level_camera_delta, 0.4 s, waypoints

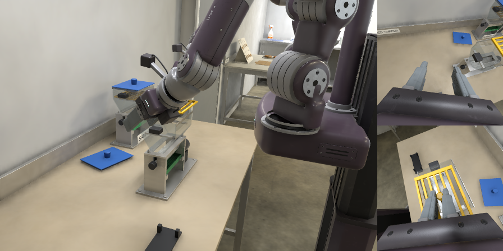R -25 275 1032, -32 75 -57, -87 1 50, 15. L -99 259 729, -55 67 50, 68 1 73, 56. Base. Camera 570, 2 34 94, 100 -6 0

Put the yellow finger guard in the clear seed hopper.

R497503491499497501486 L501500500500500500500 B500500500
